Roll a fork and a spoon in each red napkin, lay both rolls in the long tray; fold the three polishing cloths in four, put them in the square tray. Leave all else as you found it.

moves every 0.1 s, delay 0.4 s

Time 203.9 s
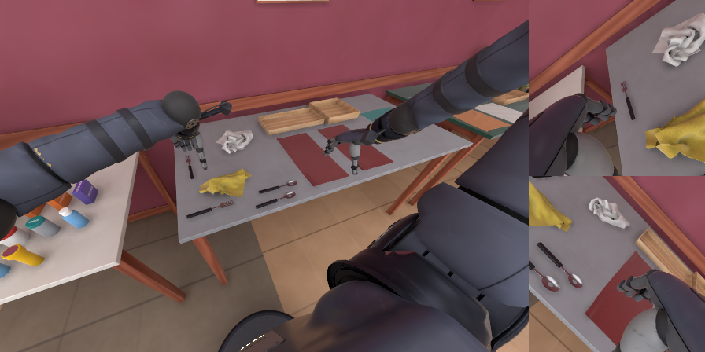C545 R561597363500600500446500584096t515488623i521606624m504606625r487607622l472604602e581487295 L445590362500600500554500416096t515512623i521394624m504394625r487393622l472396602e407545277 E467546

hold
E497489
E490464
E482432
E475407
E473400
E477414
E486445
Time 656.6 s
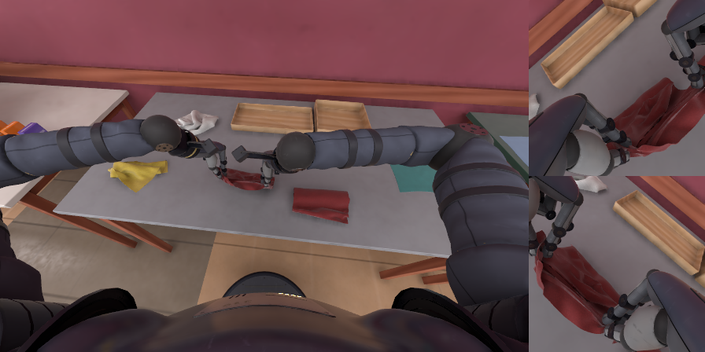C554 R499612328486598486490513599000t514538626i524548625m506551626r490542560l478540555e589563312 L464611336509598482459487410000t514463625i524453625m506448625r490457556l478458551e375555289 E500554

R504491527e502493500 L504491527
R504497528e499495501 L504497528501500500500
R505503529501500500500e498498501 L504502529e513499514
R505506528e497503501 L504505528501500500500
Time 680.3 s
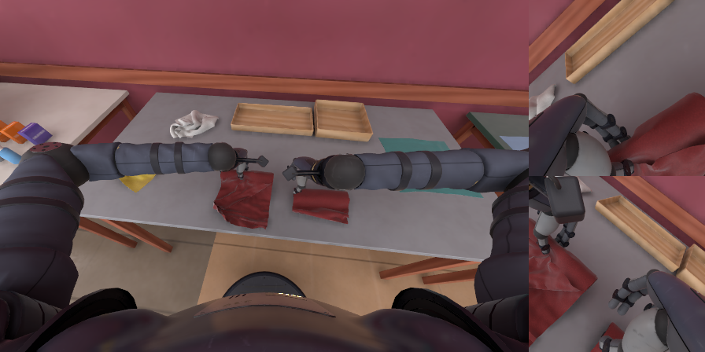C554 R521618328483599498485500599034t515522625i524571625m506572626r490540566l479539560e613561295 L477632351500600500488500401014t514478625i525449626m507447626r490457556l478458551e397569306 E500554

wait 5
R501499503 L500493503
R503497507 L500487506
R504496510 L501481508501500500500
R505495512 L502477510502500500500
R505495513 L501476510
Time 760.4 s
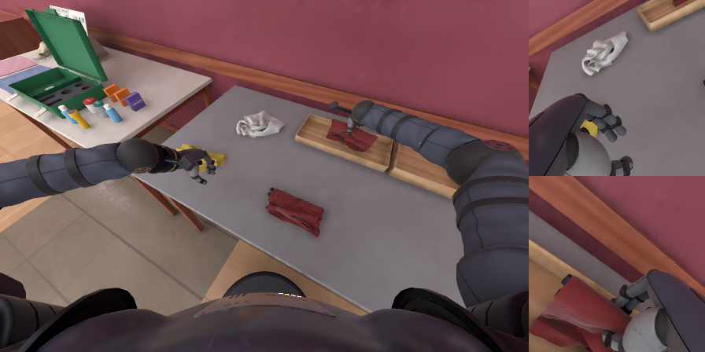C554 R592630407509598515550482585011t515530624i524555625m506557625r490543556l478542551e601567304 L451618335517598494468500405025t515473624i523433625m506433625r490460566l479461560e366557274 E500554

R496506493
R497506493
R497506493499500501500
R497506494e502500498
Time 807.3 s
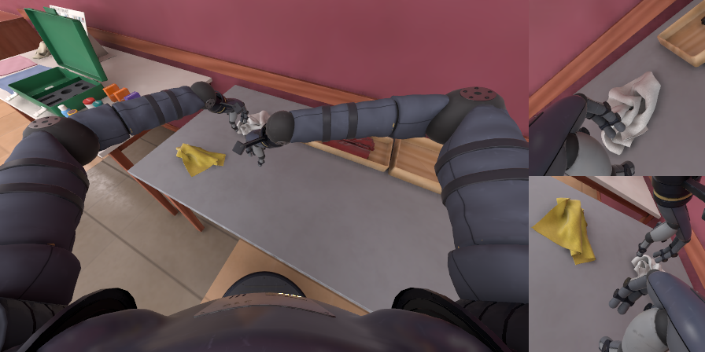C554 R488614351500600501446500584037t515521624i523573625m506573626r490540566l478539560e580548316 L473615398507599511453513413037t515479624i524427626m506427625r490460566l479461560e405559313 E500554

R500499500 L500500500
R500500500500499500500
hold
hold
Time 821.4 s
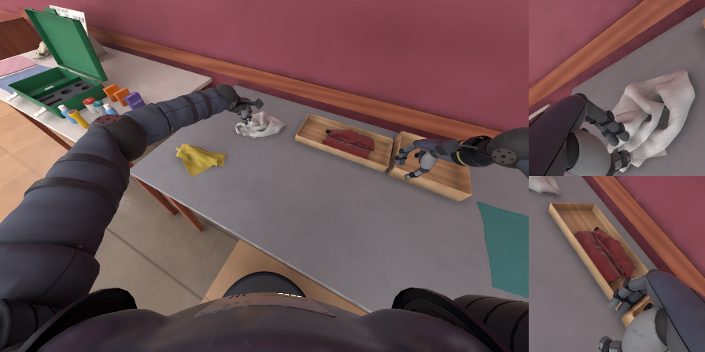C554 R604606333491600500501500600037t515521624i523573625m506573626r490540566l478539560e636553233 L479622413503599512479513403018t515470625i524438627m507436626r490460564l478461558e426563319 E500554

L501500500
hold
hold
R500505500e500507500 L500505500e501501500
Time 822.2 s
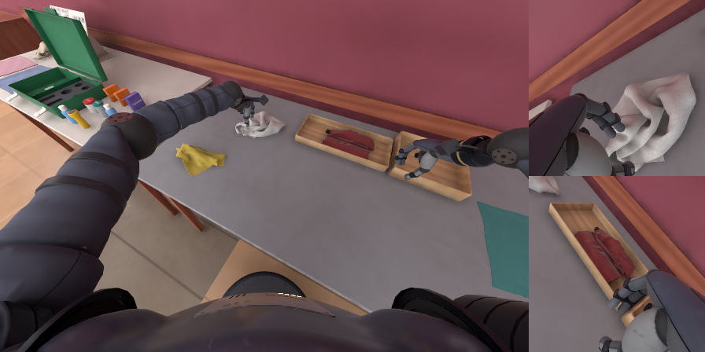C554 R604606333491600500501500600037t515521624i523573625m506573626r490540566l478539560e636553233 L481621414502599510482511402037t515479624i523427626m506427626r490460566l479461559e430562320 E500554

R500520500e500521500 L500520499e500520500
R499516500e500519500 L499515500e499517500
R500508500e500515500 L499508500e498511501
Le498506500
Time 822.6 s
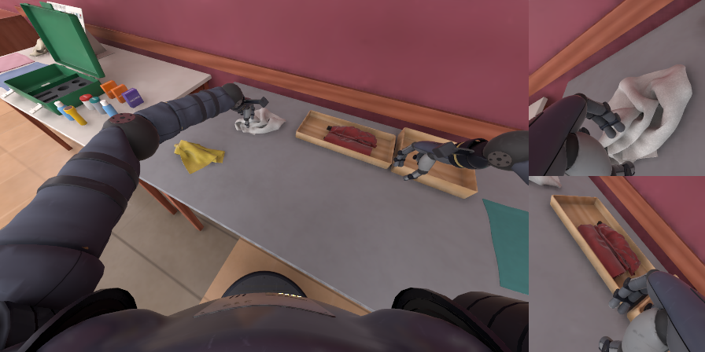C554 R604608333491600500501500600037t515521624i523573625m506573626r490540566l478539560e636554233 L481623414502599510482511402037t515479624i523427626m506427626r490460566l479461559e430563320 E500554

hold
hold
hold
L502503504498500501500
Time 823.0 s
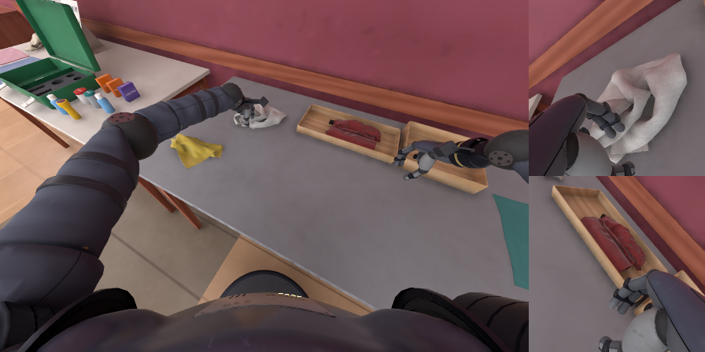C554 R604607333491600500501500600037t515521624i523573625m506573626r490540566l478539560e636554233 L481622414502599510482511402037t515479624i523427626m506427626r490460566l479461559e430562320 E500554

L503504508496500501500
R500500500 L504503510495500501500
L503503509496500501500
L502503504498500501500
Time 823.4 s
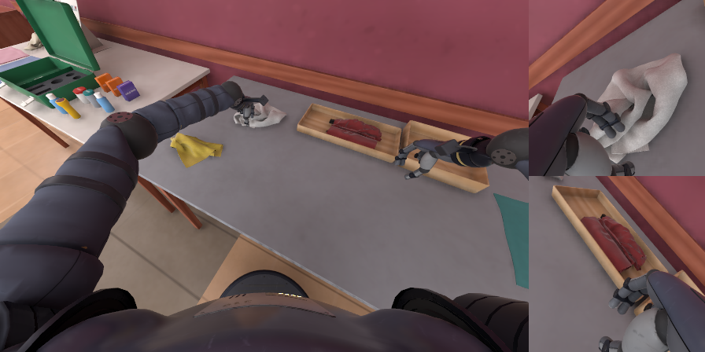C554 R604606333491600500501500600037t515521624i523573625m506573626r490540566l478539560e636554233 L481621414502599510482511402037t515479624i523427626m506427626r490460566l479461559e430562320 E500554

hold
L498500500
hold
L500500500
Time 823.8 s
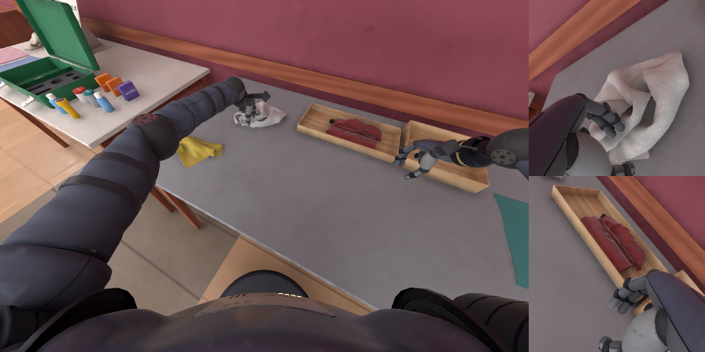C554 R604607333491600500501500600037t515521624i523573625m506573626r490540566l478539560e636554233 L482623417501600504482504402037t515479624i523427626m506427626r490460566l479461559e442564320 E500554

hold
L502501499
L502503498
L503505497
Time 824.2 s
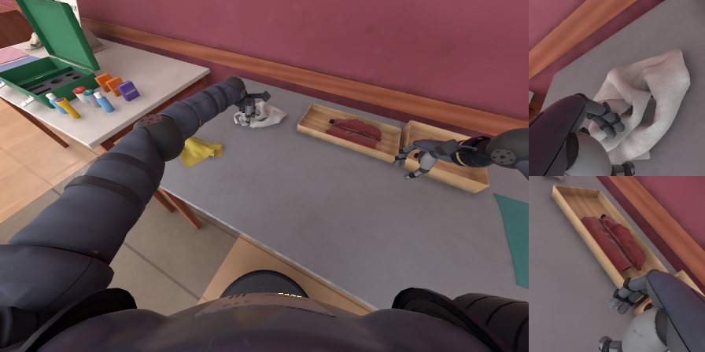C554 R604606333491600500501500600037t515521624i523573625m506573626r490540566l478539560e636554233 L482623418500600503482503402037t515479624i523427626m506427626r490460566l479461559e444564320 E500554

L503506496
L504507496
L502508497
L501507499
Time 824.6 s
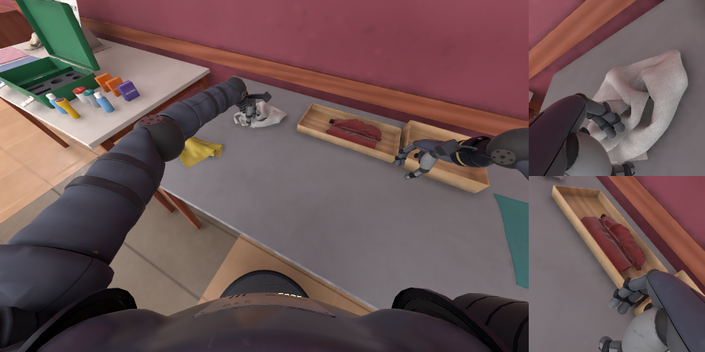C554 R604606333491600500501500600037t515521624i523573625m506573626r490540566l478539560e636554233 L483624417500600503482503402037t515479624i523427626m506427626r490460566l479461559e443564320 E500554

L500505500
L501504499
hold
Li501500500
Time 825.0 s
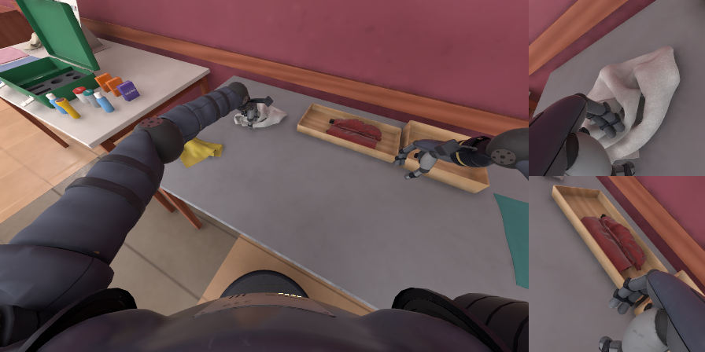C554 R604606333491600500501500600037t515521624i523573625m506573626r490540566l478539560e636554233 L484627416500600503482503402037t515479624i523427626m506427626r490460566l479461559e443566320 E500554

hold
Lm500499500
L500503500t500494500i500505500m500505500
hold
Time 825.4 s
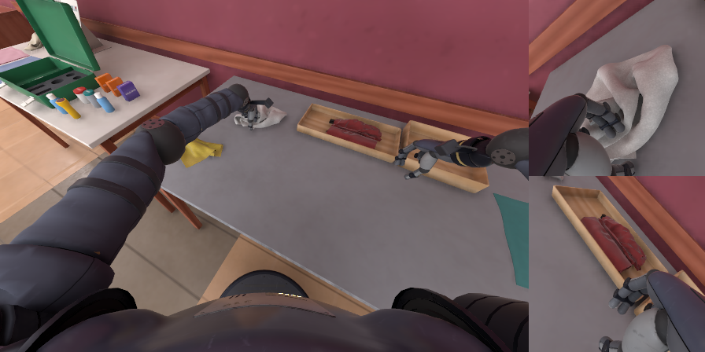C554 R604606333491600500501500600037t515521624i523573625m506573626r490540566l478539560e636554234 L484628416500600504482504402037t515479624i523427626m506427625r490460566l479461559e443566320 E500554

L500503500t500495500i500505500
L500503500t500495500i500506500m500504500
L500503500t500496500i500506500m500504500
R499500501 L499503500t500495500i500506500m500504500
Lt500496500i500506500m500504501
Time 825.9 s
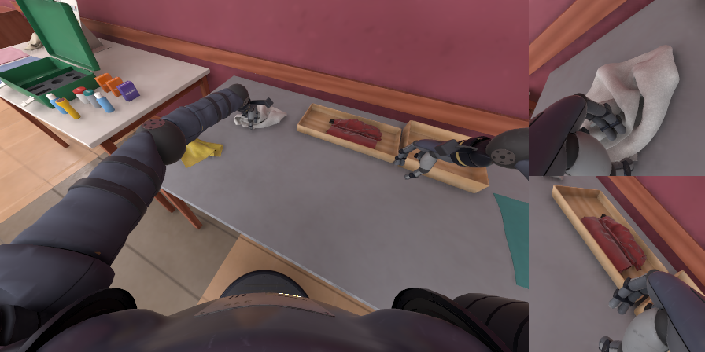C554 R604606333491600500501500600037t515521624i523573625m506573626r490540566l478539560e636554234 L484628416500600504482504402028t515475624i524431626m506431625r490460566l479461559e443566320 E500554

Lt500495500i500506500m500504501
Lt500495500i500507500m500505500
Lt500495500i500507500m500505500
Lt500495500i500508499m500505500
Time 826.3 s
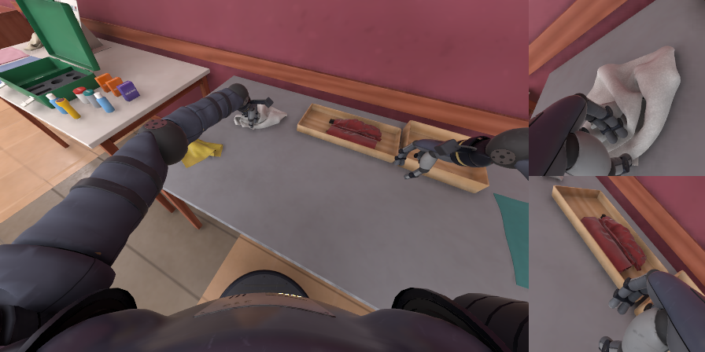C554 R603606334491600500501500600037t515521624i523573625m506573626r490540566l478539560e636554234 L484628417500600504482504402017t515469625i524437626m506436625r490460566l479461559e444566320 E500554

Lt500494500i499508499m500505500
Lt501493499i499508498m500506499
Lt501492499m500506499
Lt501492500m500506500
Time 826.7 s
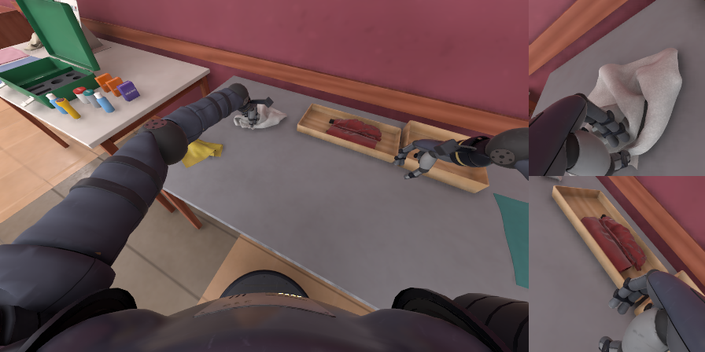C554 R603606334491600500501500600037t515521624i523573625m506573626r490540566l478539560e636554234 L484628417501600504482504402007t515465625i524444627m506442626r490460566l479461559e444566320 E500554

Lt501497499m500505500
Lm500506500
Lt501490497i499504499m499504498
R500500500 L499501499t502485496i498505498m499505497r500500498l500500498
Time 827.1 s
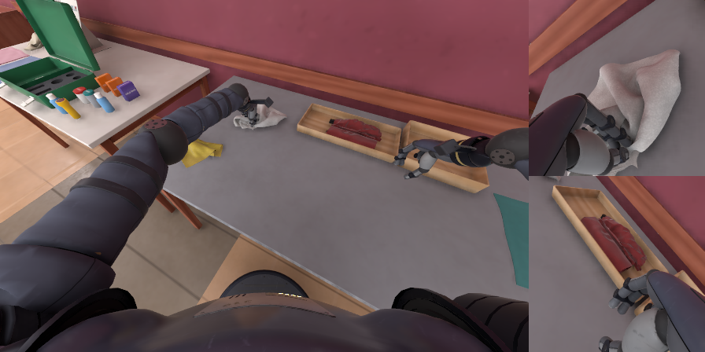C554 R603606334491600500501500600037t515521624i523573625m506573626r490540566l478539560e636554234 L484628417500600504482504402000t514461625i524450625m507447625r490460566l479461559e444566320 E500554

L499496497500501500500t502483496i498506498m499505497r500500497
L499490496501501499500t502486496l500500497
L500485495502501499500r500500497
L499483494502501500500i498506497m499506497r500500497l501500498e480487500
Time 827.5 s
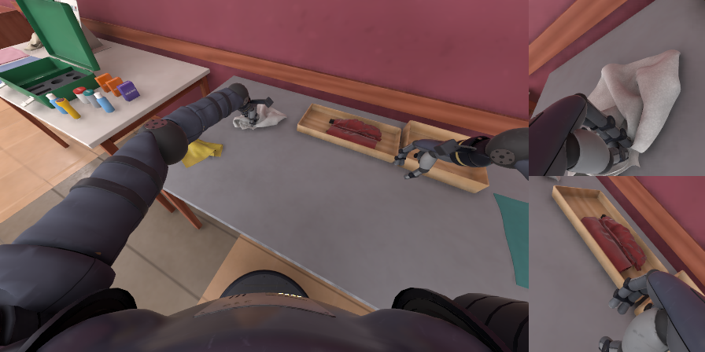C554 R603606334491600500501500600037t515521624i523573625m506573626r490540566l478539560e636554234 L484628416500600504482504402000t514459625i524451625m506451625r490460566l479461559e444566320 E500554

L499484493502501500500t501486495r500500497l501499498e481486500
L500484493503501499500r500500497l500499498
R500500500 L500485492503502499500t501487496i497506498l500500498
L500485492503502499500t500502500i499498501m500499500r499499499l500500499
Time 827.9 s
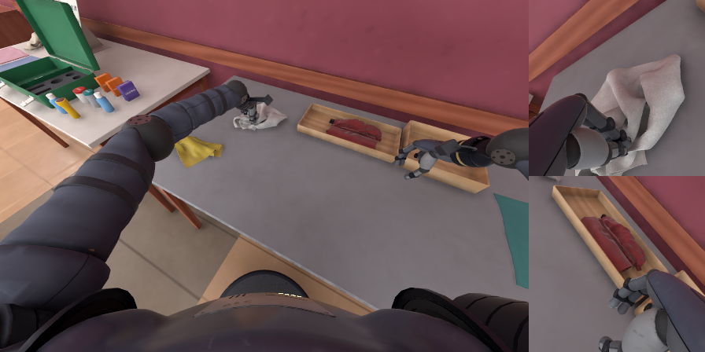C554 R604606333491600500501500600037t515521624i523573625m506573626r490540566l478539560e636554233 L484623414501600506480506402000t515456625i524452625m506450626r491460562l479460556e438564320 E500554

L500486491503502499500t500502499r499499502l500500502
L500485491503502499500t500501499i499499500r500500505l500501504
L500485492503502499500t501497499i499501500m500502499l500501504
L500489494502501499500t501493498i499502499m500503498
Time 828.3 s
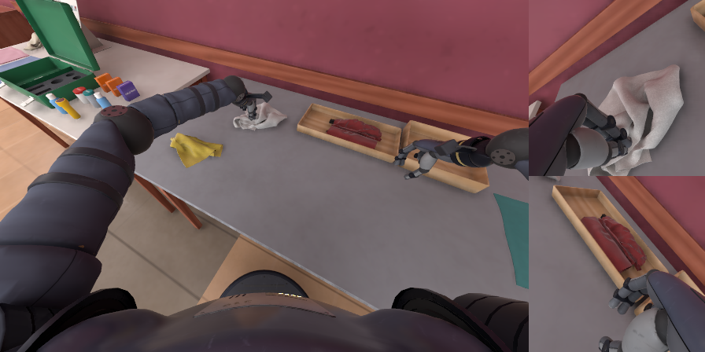C554 R604607333491600500501500600037t515521624i523573625m506573626r490540566l478539560e636554233 L484616411502599511478511403000t515455625i525451625m506450626r491460559l479460553e429559320 E500554

L500492496502501499500r499500500l501500500
L500496498t501494498m500502499r500500499
L500498499t501493498m500503499r500499498l500499498
Li499503499r500499498
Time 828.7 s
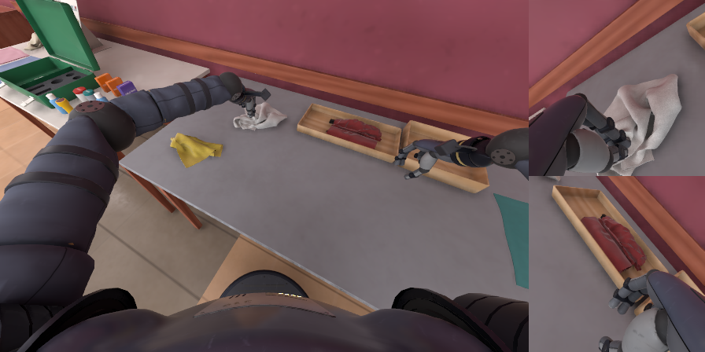C554 R604606333491600500501500600037t515521624i523573625m506573626r490540566l478539560e636554233 L484610408504599515476516404000t514458625i523451625m506450625r490460563l479461557e422556319 E500554

L500500500r500499498l500499498
Lt501494498i499502499
Lt501495498m500503499l501500500
Lr500500501
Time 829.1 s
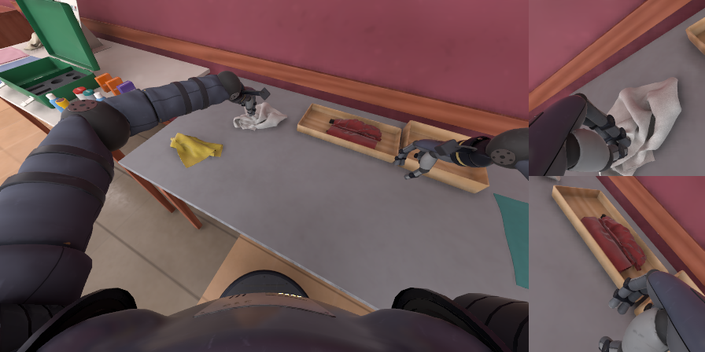C554 R604606333491600500501500600037t515521624i523573625m506573626r490540566l478539560e636554233 L484608407504598517475517405000t515457625i524450625m506449625r490459562l479460556e420555318 E500554

Lt501494498i499503499m500503498l500501501
Lt501493498r499500500l500501500
Ll500500499
Lr500500499
Lr500500499
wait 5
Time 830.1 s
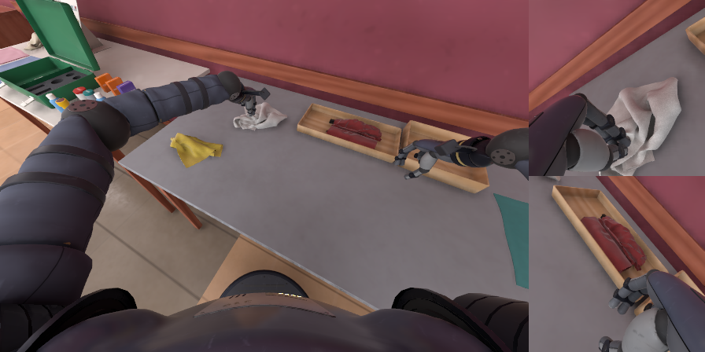C554 R604607333491600500501500600037t515521624i523573625m506573626r490540566l478539560e636554233 L484608407504599517475517405000t515456625i523450625m507449625r490459560l478460555e420555318 E500554

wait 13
L498502502499500501500t501495498i500502499m500502499
L496505504498501501500t500506500i501492501m500492501r500500502l500500501
L494507506498501500500t500524501i501476502m501478501r500500503l500501504
L492508508497501500500t501529501i501472501m500474501r500500504
L492509509497501501500t500526500i499477499m499476500r500500502l501501503
L492509508497501501500t500514499i499488498m499487499r500500502
L492509508497501501500
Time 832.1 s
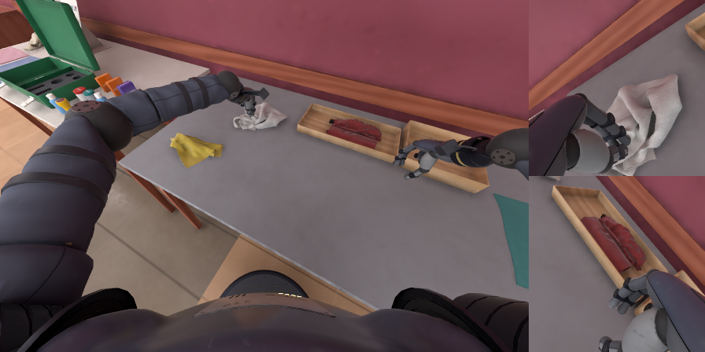C554 R604607333491600500501500600037t515521624i523573625m506573626r490540566l478539560e636554233 L483610408504599515474515405000t515459624i524445626m507445626r490459561l478460555e421555319 E500554

L491509509497501501500r500501501
L493510508497501501500i500499500r500501501
L494511507497500501500
L495512506497500501500
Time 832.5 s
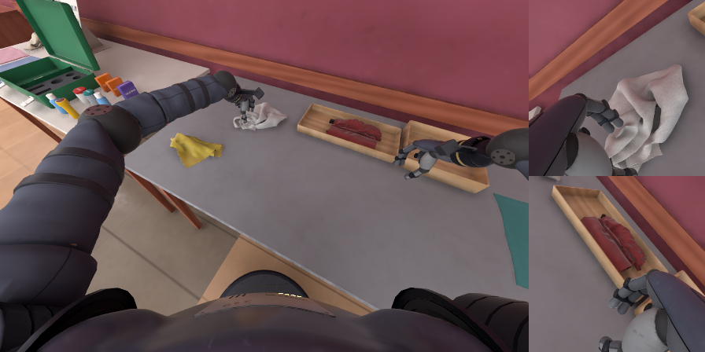C554 R604607333491600500501500600037t515521624i523573625m506573626r490540566l478539560e636554233 L480614412503599510472510404056t515488625i524418626m506418626r490459565l479461559e424558319 E500554

L496513505498500501500
L498513504499500501500
L498513503499500500500
L499514501499500500500
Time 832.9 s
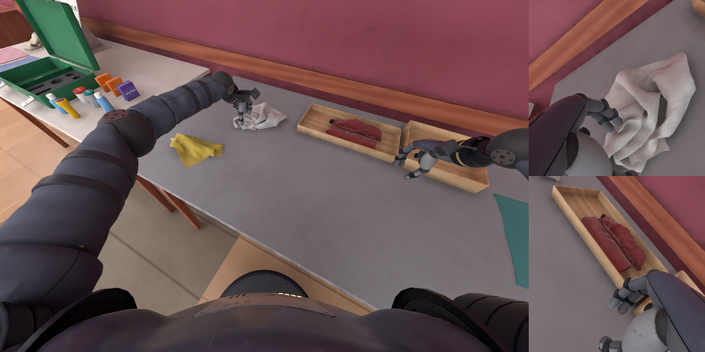C554 R604606333491600500501500600037t515521624i523573625m506573626r490540566l478539560e636554233 L477618415502600505471505404058t515490625i524417625m506417625r490460566l479461559e429561320 E500554

L499514501
L500510501
L500508500
Lm500499500
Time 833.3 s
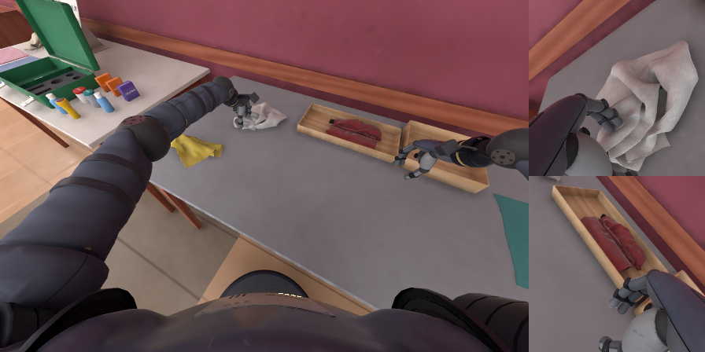C554 R604607333491600500501500600037t515521624i523573625m506573626r490540566l478539560e636554233 L475625417501600502471502404058t515490625i524417625m506417625r490460566l479461559e435564320 E500554

hold
hold
Lt500495500i500505500m500504500
Lm500505500
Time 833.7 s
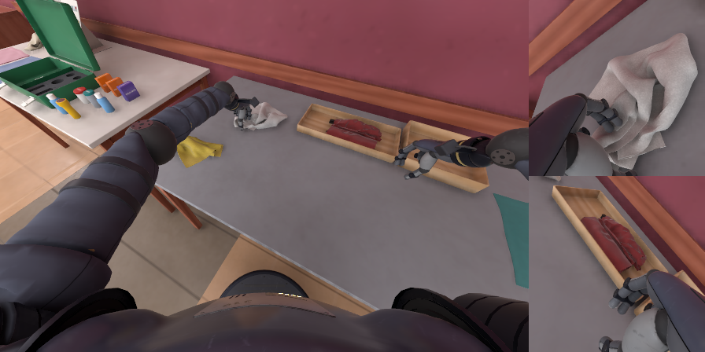C554 R604606333491600501501500600037t515521624i523573625m506573626r490540566l478539560e636554234 L476628417501600503471503404058t515490625i524417625m506417625r490460566l479461559e438567320 E500554

Li500505500
Lt500496500i500505500m500505500
Lt500496500i500505500m500505500
R499500501 L498504498t500496500i500505500m500505500
Lt500496500i500505500m500505500
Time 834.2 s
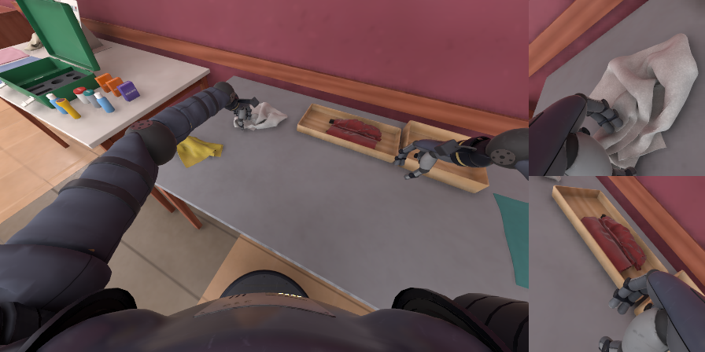C554 R604607333491600500501500600037t515521624i523573625m506573626r490540566l478539560e636554234 L476628417501600503471503404051t515486625i524419625m506420625r490460566l479461559e438567320 E500554

Lt500496500m500505500
Lt500496500i500505500m500505500
Lt500495500i500505500m500505500
Lt500495500m500505500
